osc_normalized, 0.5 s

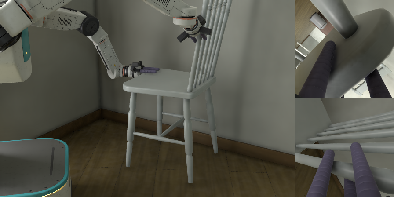R 851 124 721, 49 73 -48, 0 55 83, 34. L 740 530 456, 87 -50 1, 43 75 50, 48. Camera 315 -1495 1024, 17 93 -33, 98 -19 -2

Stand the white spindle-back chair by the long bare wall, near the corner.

[0.003, 0.004, -0.103, 0.008, 0.010, 0.005, 0.57, -0.003, 0.002, -0.119, -0.005, 0.066, -0.005, 0.34]
